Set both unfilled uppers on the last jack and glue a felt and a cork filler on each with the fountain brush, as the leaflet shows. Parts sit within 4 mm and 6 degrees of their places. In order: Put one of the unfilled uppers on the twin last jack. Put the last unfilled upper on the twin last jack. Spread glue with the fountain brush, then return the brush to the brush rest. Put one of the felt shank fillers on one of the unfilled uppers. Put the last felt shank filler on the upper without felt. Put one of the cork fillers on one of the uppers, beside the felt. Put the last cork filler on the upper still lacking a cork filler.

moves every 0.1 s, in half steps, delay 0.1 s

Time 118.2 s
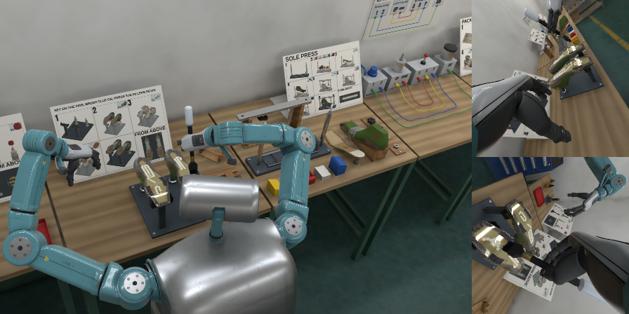C545 R486781538491573568402506481008t515534624i520558625m504556626e573772540 L406788505500600500438500422085t515503625i521403625m504403625e385782432

R502492524484516498500
R505492526484516496500
R505492526484516496500
R505494526484518498500
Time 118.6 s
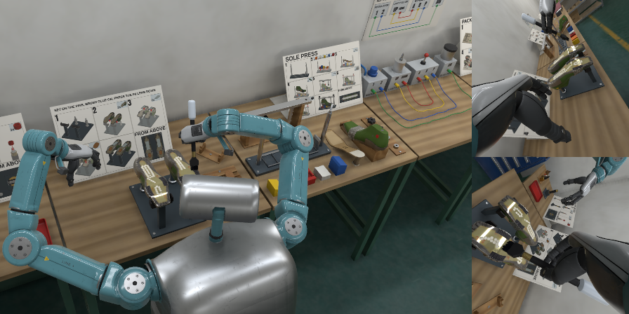C545 R488779543501581559401507492008t515534624i520558625m504556626e571771539 L406788505500600500438500422085t515503625i521403625m504403625e385782432

R504496524484518498500
R505496526484518498500
R505496528482520500500
R505498528482522500500
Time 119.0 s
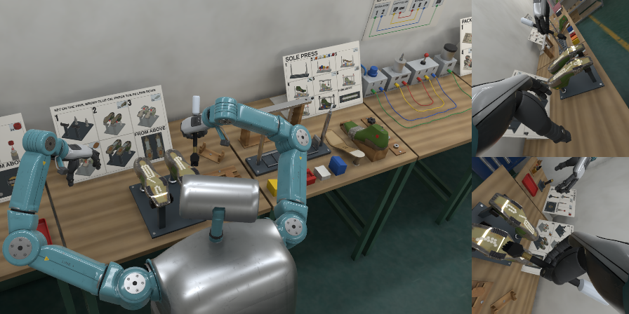C545 R489779549509587548400508505008t515534624i520558625m504556626e569770539 L406788505500600500438500422085t515503625i521403625m504403625e385782432

R505502530482522500500
R505502530484524502500
R505504528484526502500e498494498
R505504528484526504500
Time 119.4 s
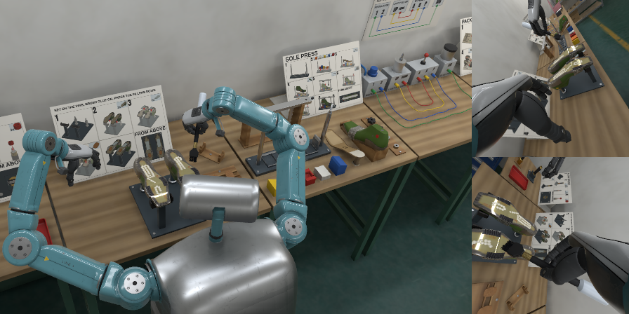C545 R490779554515593533403508521008t515534624i520558625m504556626e567770539 L406788505500600500438500422085t515503625i521403625m504403625e385782432

R505504528484526506500
R505506530484528506500
R505506532484528506500
R507508530486528506500
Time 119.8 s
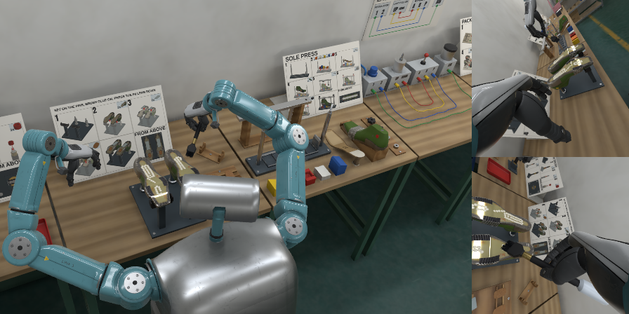C545 R491781560516597518408508539008t515534624i520558625m504556626e567770539 L406788506500600500438500422085t515503625i521403625m504403625e385782431

R507510530488530508500
R507510532488532510500
R507510532488532510500
R507508530490530510500
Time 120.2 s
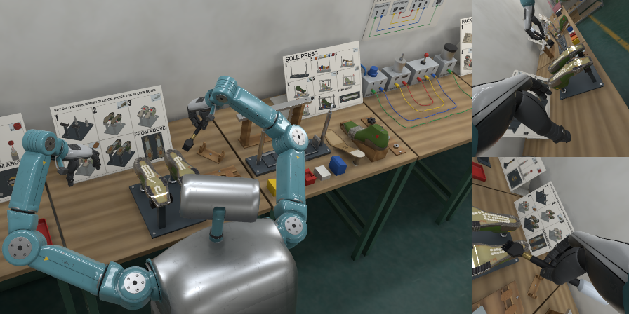C545 R493783566512599504419507558008t515534624i520558625m504556626e567771540 L406788505500600500438500422085t515503625i521403625m504403625e385782431

R507508528490532512500
R509510528492532512500
R511514530492532512500
R509516530492534512500e514506502
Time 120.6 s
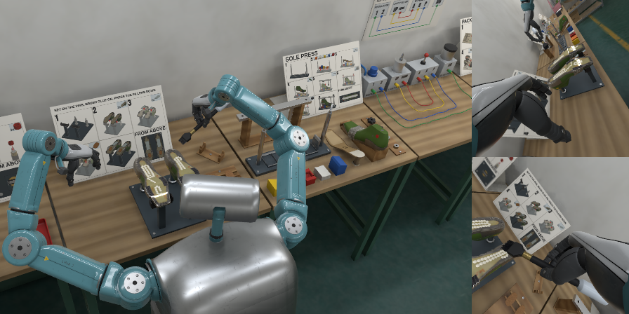C545 R494785572503600496435505576008t515534624i520558625m504556626e568773541 L406788505500600500438500422085t515503625i521403625m504403625e385781431

R509516528494534512500 Le500504502
R509518526496532512500
R507522530496532512500
R507520528496532512500
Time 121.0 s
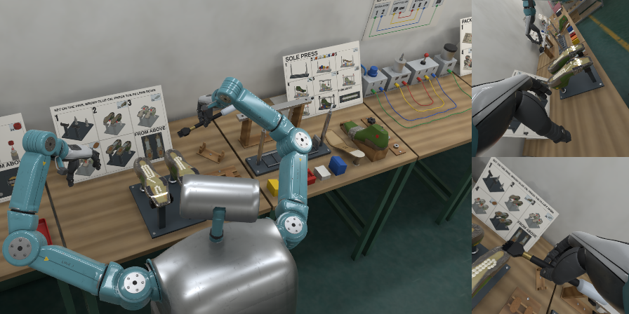C545 R495789578492599491455504589008t515534624i520558625m504557626e571776541 L406788506500600500438500422085t515503625i521403625m504403625e385782432

R508522524498530510500
R508524524498530510500
R507526526498530510500e510508502
R505526526500528510500 Le500500500
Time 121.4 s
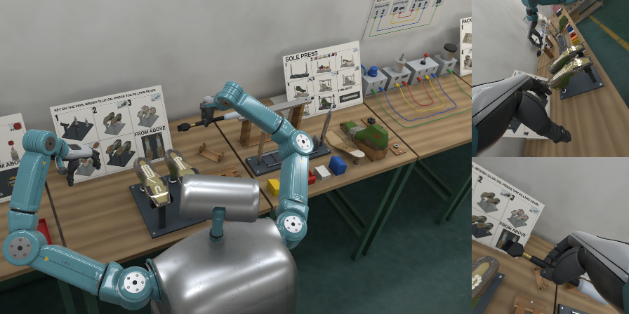C545 R497794584482598492477503597008t515534624i520558625m504557626e573779542 L406788505500600500438500422085t515503625i521403625m504403625e385782432

R505526526500528508500t501514496i500488495m500495498
R506526524500526508500
R506532524500524508500
R506532524500524508500
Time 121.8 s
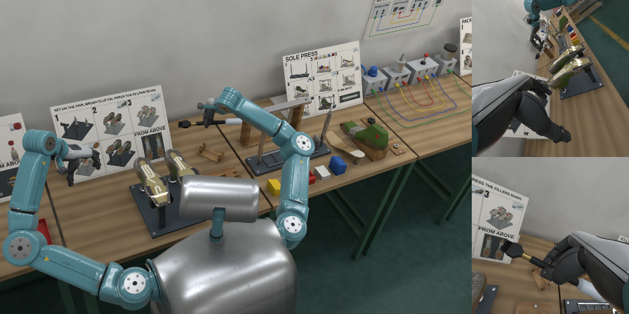C545 R498800590474597497497502600008t514533624i521557625m504556626e574781542 L406788505500600500438500422085t515503625i521403625m504403625e385782432

R506532522502524506500
R504530522502522506500
R504532522500518504500t503516495i499490496m500496498
R504534522500518504500
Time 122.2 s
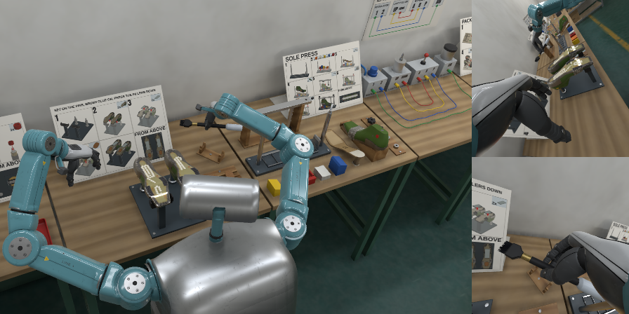C545 R499807595469595502513502599008t514533624i521557625m504556626e575785543 L406788505500600500438500422085t515503625i521403625m504403625e385782432

R504536520502516504500
R506538520502516504500
R506540520502516504500
R506540520502514502500
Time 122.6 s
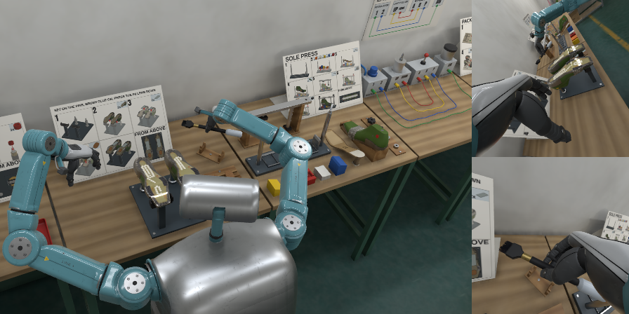C545 R500815600467594507526502597008t514533624i521557625m503556626e575789544 L406788505500600500438500422085t515503625i521403625m504403625e385782432

R506540518500512502500
R506540516500512502500
R506542514502512502500
R504542512502512502500
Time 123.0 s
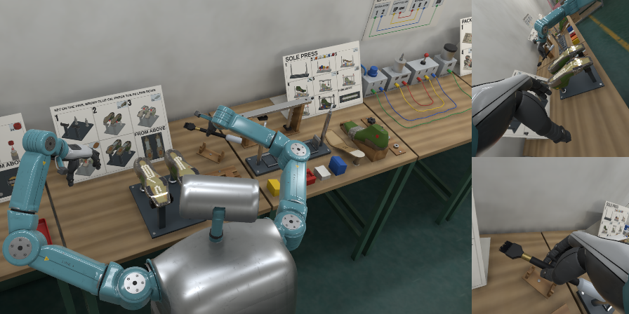C545 R501824604466594511535502594008t514533624i521557625m503556626e574793544 L406788505500600500438500422085t515503625i521403625m504403625e385782432

R504540512500510502500e498512502
R504538514500510502500t504516495m501496498
R504534514500510502500
R504532512500508502500
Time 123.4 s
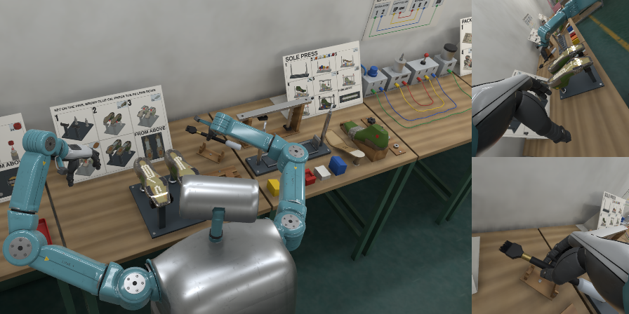C545 R502833607466593514542502591008t514533624i521557625m504556626e574796544 L406788506500600500438500422085t515503625i521403625m504403625e385782432

R504526510502508502500
R502524508502508500500
R500514504500504500500
hold
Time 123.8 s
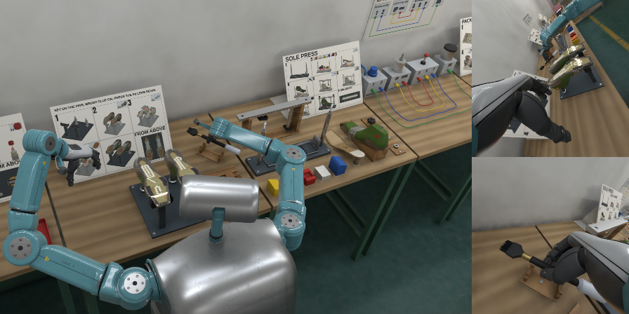C545 R503838609466593516547502588008t515533624i521557625m504556626e573800545 L406788505500600500438500422085t515503625i521403625m504403625e385782432

hold
hold
hold
R500510504498502498500
R498520506494504496500
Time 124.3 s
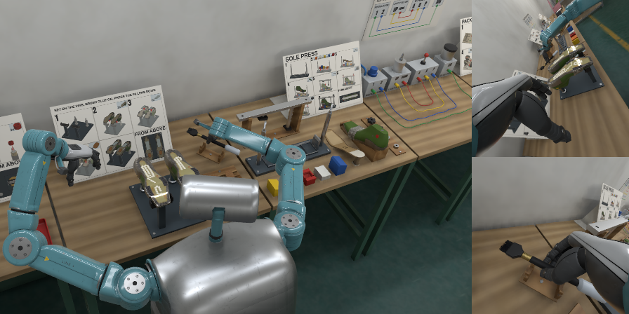C545 R503839609466593516547502588008t515533624i521557625m504556626e573800545 L406788505500600500438500422085t515503625i521403625m504403625e385782432

R496526506494504496500
R494524504496502496500
R498524502
R498524502498502498500
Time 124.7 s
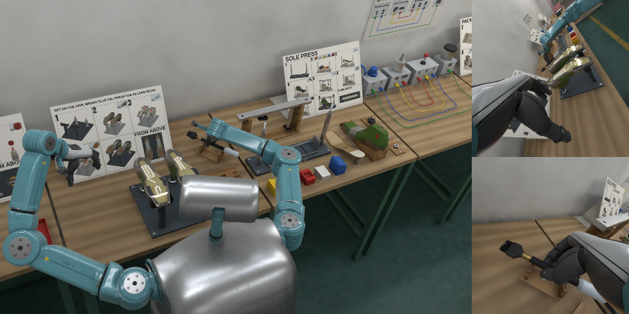C545 R502844610469594513549504587008t515533624i521557625m504556626e569802545 L406788505500600500438500422085t515503625i521403625m504403625e385782432

R500522500
R500520500
R502518500
R500518500e500500498
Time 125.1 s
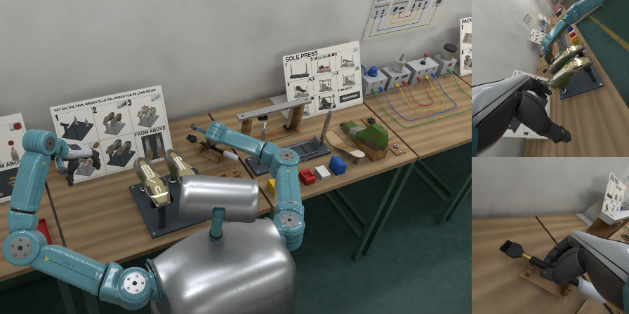C545 R502849610469594513550505587008t515533624i521557625m504556626e568804545 L406788505500600500438500422085t515503625i521403625m504403625e385782432

R500514500
R500508500t505516495i500490497
R500506500
L500500500
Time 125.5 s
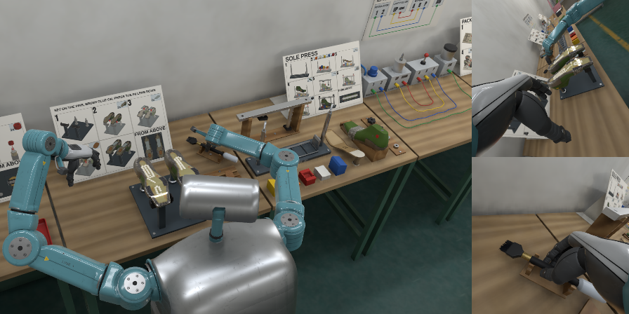C545 R502851610469594513550504587008t515534624i521557625m504556626e568804545 L406788505500600500438500422085t515503625i521403625m504403625e385782432

hold
hold
R500504500t501508498i499495498m500498499
Rt500499500i500499500m500499500
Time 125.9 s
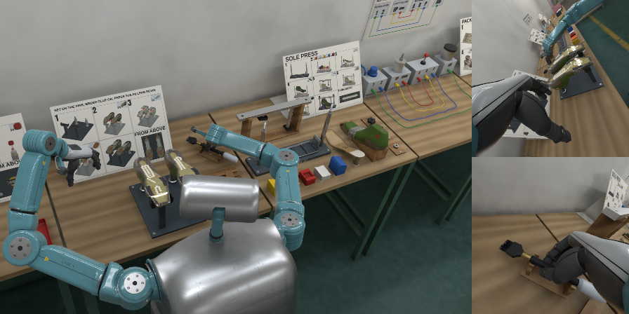C545 R502851610469594513550505587008t516534624i522558625m504556626e568804545 L406788505500600500438500422085t515503625i521403625m504403625e385782432

Ri500501500m500501500
Rt500499500i500502500m500502500
Rt500498500i500502500m500503500
Rt500497500i500503500m500504500
